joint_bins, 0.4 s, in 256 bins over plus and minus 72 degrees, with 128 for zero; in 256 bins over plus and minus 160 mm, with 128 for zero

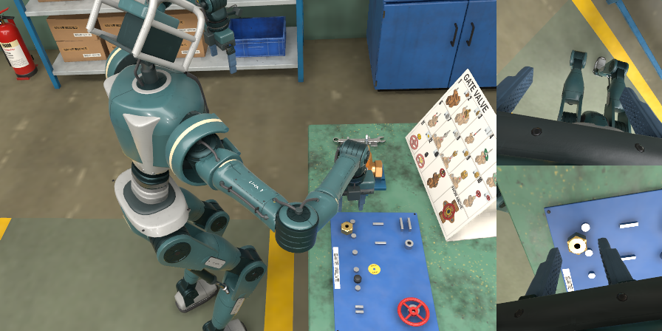R joints 103 85 -112 114 -93 80 -28, 366 -406 85, 1 0 -100, 85 -53 0, 47. L joints 111 48 -79 126 -63 102 -98, 314 161 287, 0 0 -100, 0 -100 0, 110. Torso joints 373. Base. Camera -250 -1054 1196, 31 62 -72, 84 -53 -9

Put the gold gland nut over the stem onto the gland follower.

120 132 124 128 121 117 135 109 128 128 128 128 128 128 128 255 128 128 128 128
